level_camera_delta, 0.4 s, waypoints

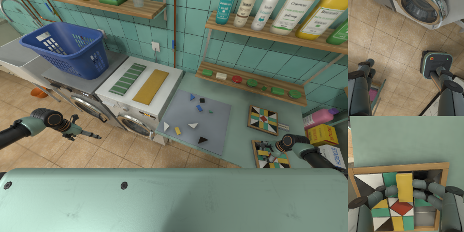R 574 771 167, 0 100 0, 15 0 99, 25, tips 0 -23 130, 12 19 130, -12 19 131. L -511 643 228, 0 100 0, 100 0 0, 126, tips 0 75 145, 12 -74 147, -12 -74 147. Base. Camera 801, 0 87 50, 100 0 0

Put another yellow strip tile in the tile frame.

R499503500500501500485t500503499i500497499m500497499 L500500500 B500500500
